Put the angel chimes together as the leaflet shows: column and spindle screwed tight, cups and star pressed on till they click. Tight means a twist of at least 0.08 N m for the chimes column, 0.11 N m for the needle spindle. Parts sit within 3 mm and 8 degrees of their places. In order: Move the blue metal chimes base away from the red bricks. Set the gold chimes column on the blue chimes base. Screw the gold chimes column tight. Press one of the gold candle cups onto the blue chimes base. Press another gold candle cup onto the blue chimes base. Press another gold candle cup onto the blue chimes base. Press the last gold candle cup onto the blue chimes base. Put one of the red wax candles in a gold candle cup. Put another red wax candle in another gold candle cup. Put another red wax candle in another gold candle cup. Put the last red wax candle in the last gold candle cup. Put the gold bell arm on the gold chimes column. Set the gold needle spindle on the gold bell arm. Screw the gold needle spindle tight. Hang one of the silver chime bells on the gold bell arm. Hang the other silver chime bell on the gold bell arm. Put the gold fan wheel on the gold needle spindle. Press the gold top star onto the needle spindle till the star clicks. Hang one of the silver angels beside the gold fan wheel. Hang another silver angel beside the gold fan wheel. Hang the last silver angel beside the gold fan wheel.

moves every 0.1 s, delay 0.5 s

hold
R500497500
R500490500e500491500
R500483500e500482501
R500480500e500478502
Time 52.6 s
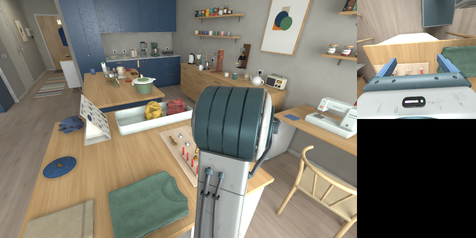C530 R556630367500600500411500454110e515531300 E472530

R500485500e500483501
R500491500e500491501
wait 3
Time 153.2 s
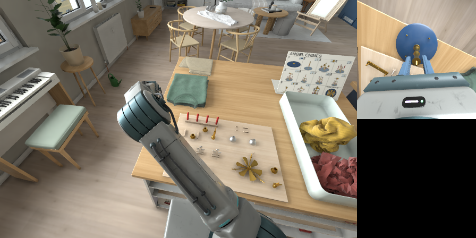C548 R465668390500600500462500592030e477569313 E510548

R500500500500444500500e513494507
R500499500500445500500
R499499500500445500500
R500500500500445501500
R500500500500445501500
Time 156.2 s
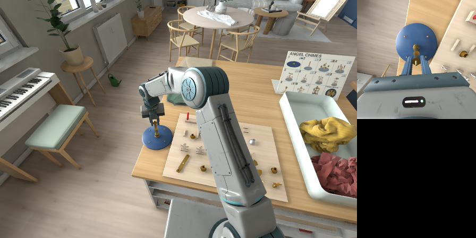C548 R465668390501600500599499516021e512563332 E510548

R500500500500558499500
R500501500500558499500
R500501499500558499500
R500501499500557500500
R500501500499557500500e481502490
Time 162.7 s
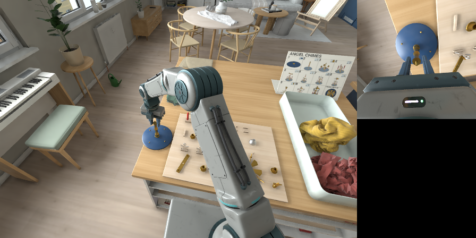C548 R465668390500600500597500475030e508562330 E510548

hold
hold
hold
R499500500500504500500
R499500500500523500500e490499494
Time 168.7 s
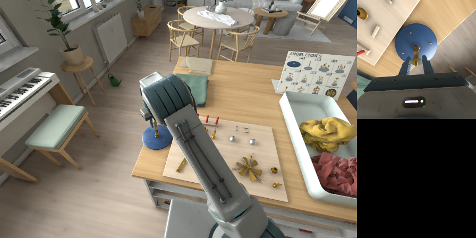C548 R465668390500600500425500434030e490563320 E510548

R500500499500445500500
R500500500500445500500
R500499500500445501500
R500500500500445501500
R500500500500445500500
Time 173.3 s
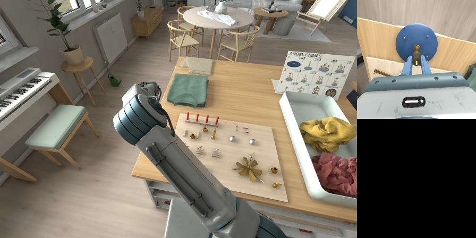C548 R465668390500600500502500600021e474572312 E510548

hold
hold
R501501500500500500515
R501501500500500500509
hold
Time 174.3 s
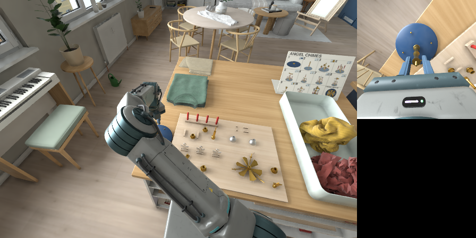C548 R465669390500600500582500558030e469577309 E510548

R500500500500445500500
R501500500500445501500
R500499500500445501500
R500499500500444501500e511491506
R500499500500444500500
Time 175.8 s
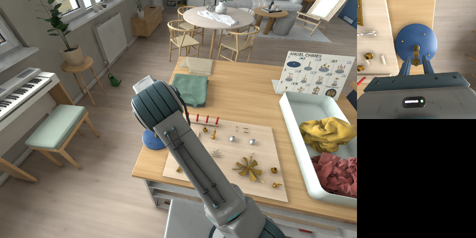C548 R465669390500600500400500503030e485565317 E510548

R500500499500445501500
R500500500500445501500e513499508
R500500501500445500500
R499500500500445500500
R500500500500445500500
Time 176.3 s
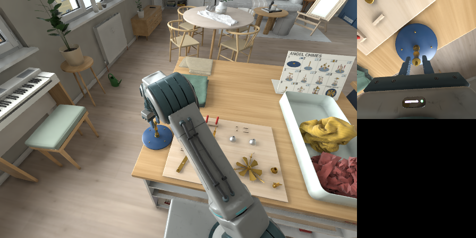C548 R465669390500600500443500418030e492563321 E510548

R501500500500445500500
R500500499500444500500
R500500499500444501500
R500500500500445501500e514501508
R501499500500457500500
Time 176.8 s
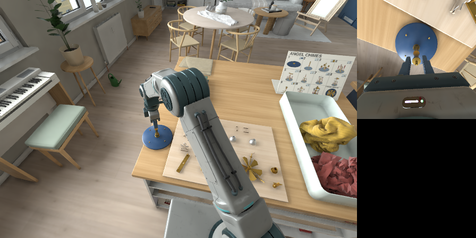C548 R465669390500600500538500408030e500562326 E510548

R500499500500478500500
R500500500
hold
hold
R500500500500500500482
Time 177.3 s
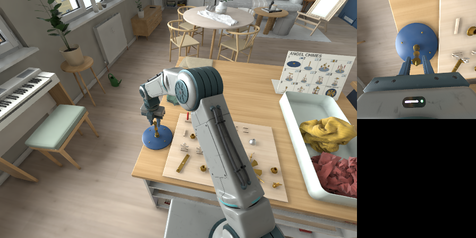C548 R464669390500600500598500481030e508563330 E510548

R500499500
hold
hold
R499499500500512500500
R499500500500534500500
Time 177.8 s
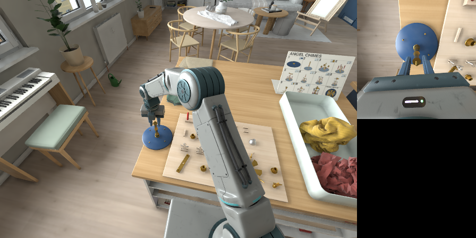C548 R465669390500600500600500492030e510563331 E510548

R500500500500551500500
R500500500500557500500
R500500500500557499500
R500500500500557499500e481500489
R500500500500557499500
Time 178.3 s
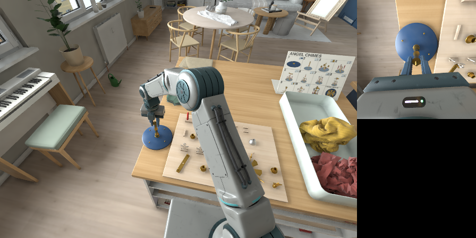C548 R465669390500600500598500480021e509563331 E510548

R500500500500557499500
R500500500500557500500
R500500499500557500500
R500500499500557500500
R500500499499557499500e481505491
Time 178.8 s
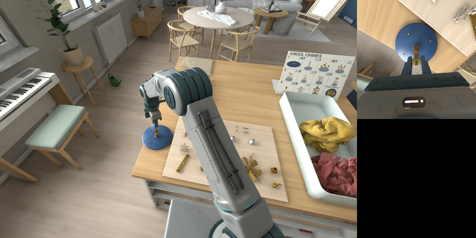C548 R465669390500600500535500406021e502562327 E510548

R500500499499557499500
R500500499500557499500
R500501499500557500500
R500501499500556500500
R500501499500556499500e483508491
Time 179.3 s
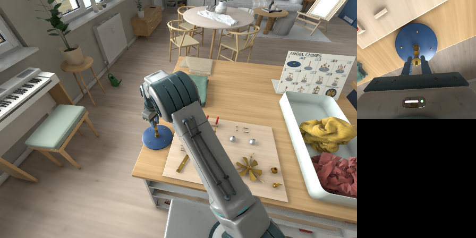C548 R465669390500600500438500422021e494562322 E510548

R500501499500557499500
R500501499500557499500
R500501499500557500500
R500501499500557500500e484510492
R500501500500557499500
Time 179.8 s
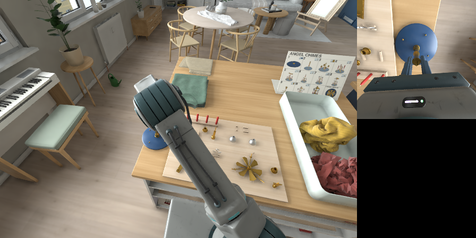C548 R465669391500600500401500512021e486565318 E510548

R500501500500557499500
R500501500500557500500
R500501500500557500500
R500501500500557500500e487513495
R500501500500545499500
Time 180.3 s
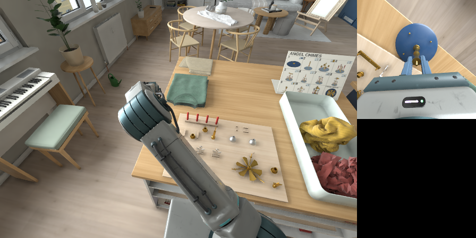C548 R465669390500600500459500591021e478569313 E510548

R500501500500523499500
R500501500500506500500
hold
hold
R500501500500500500514
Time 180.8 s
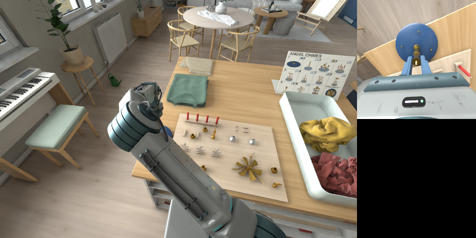C548 R465669390500600500556500583021e471575310 E510548

R500501500500500500509
hold
hold
hold
hold
R500500500500487500500
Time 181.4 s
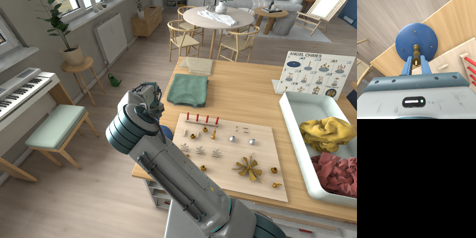C548 R465669390500600500565500576022e470576310 E510548

R500500500500466500500
R501499500500450500500e509491505
R501499500500444501500
R500500500500443501500
R500500500500443500500
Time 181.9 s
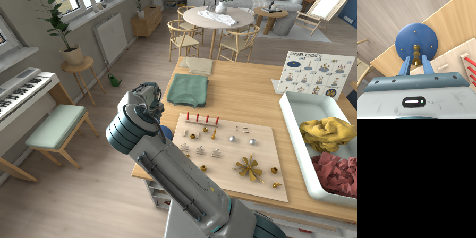C548 R465669390500600500564500577030e470576310 E510548

R500499500500443500500e511492506
R500499500500443500500
R500500500500443500500
R501500500500443500500
R500500500499443501500
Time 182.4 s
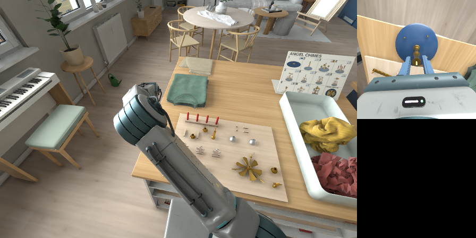C548 R465669390500600500478500598030e475571312 E510548

R500499500499443501500
R500499500500443500500e513494507
R500500499500443500500
R499500499500444500500
R501500500500444501500
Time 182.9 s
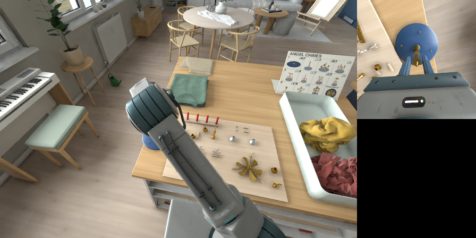C548 R465669390500600500405500532030e482567316 E510548

R501499500500443501500
R500499500500443500500e514498507
R500500500500443500500
R500500500500443500500
R501499500500456501500
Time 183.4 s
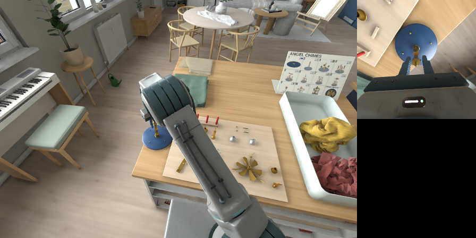C548 R464669390500600500423500436030e490564320 E510548

R500500500500478501500
R499500499500494500500
hold
R500500500
R501500500500500500482
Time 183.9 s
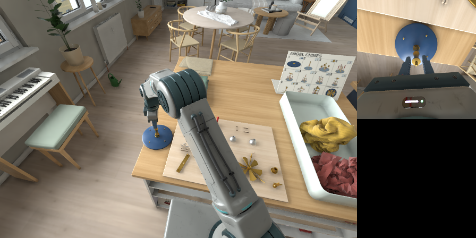C548 R465669390500600500514500401030e498562325 E510548

hold
hold
hold
R500500500500512500500
R500500500500532500500
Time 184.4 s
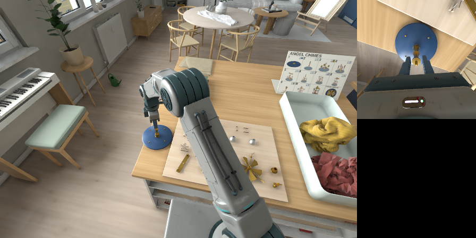C548 R464669390500600500525500403030e500562326 E510548

R501500500500548500500e484501492
R501500500500553499500
R501500499500553499500
R501500499500553500500
R501500499500554500500
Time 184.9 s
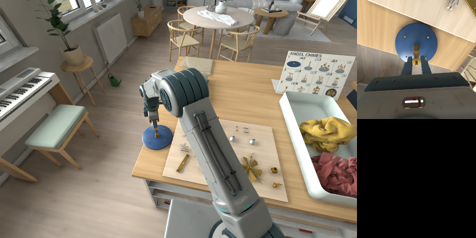C548 R464669390500600500513500401021e499562325 E510548

R501501499500554499500
R501501499499553499500
R500501499500553499500e483507491
R500501499500554499500
R500501499500554500500
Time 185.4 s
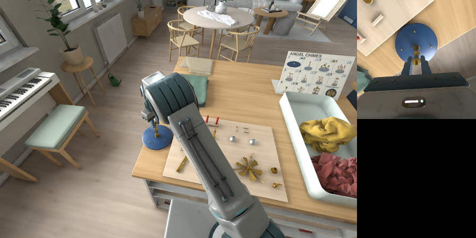C548 R465669391500600500427500431021e492563321 E510548

R500501499500554500500e485508492
R500501500500554500500
R500501500500542500500
R501500500500522500500
hold
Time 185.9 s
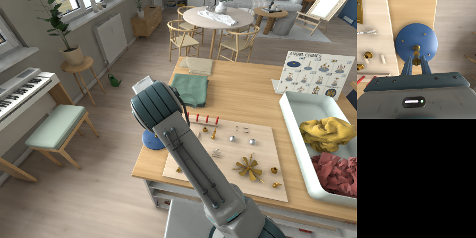C548 R465669391500600500402500520022e484566317 E510548

hold
R500500500500500500515
hold
hold
hold
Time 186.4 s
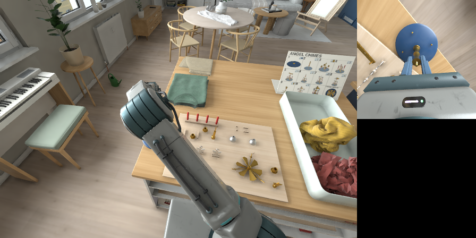C548 R465669390500600500436500577022e479569314 E510548

R500499500
R500494500
R501487500
R502477500
R505471500500501500503
R515478502500504500500
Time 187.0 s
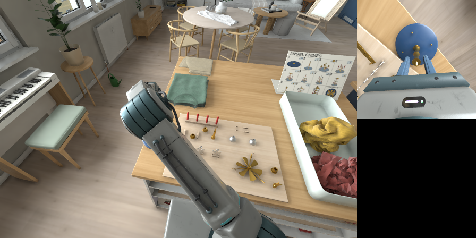C548 R465669390500600500436500577037e479569314 E510548

R527491503500507500495e506493501
R539506505500510500500
R545516506500511500500
R550520506499512500504
R551521506500512500500
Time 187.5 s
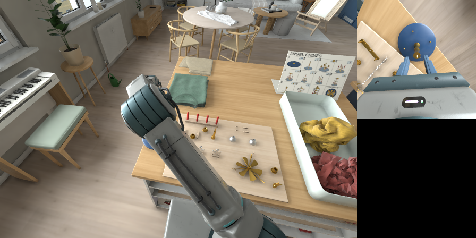C548 R466659391500600500437500578040e481564312 E510548

R550521506500512500500
R549521506500512500500
R549521507500512500500
R549520506500512499500e515511519
R549520506500512499500e515513519
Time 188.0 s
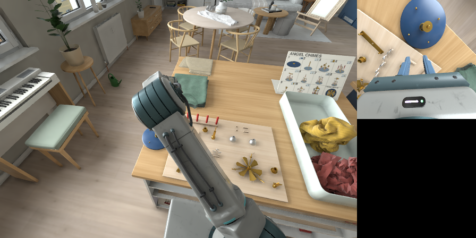C548 R488665393500600500452500588034e486563316 E510548

R549520506500512500500e518513520
R548520506500511500500
R544518505500510500500
R533514504500508500500
R522509503501506500500
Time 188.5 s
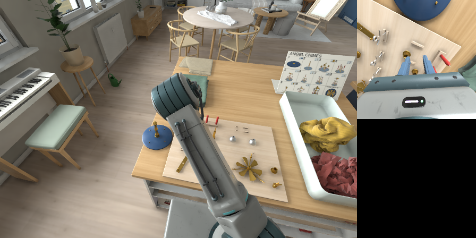C548 R513676397500600500473500596034e494566326 E510548

R511504502
hold
hold
hold
hold
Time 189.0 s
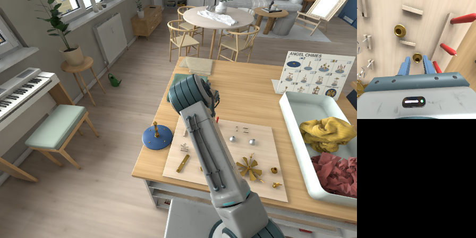C548 R535685399500600499490501599034e504573335 E510548

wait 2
R500502500
R500506500
R500511500
R500515500500501500500
R500513500
R500508500
R500503500
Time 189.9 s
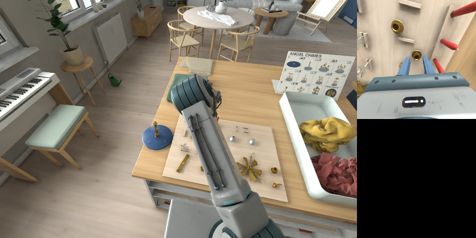C548 R536686400500600500492500600034e506574337 E510548

hold
hold
R500500500500500500466
hold
hold
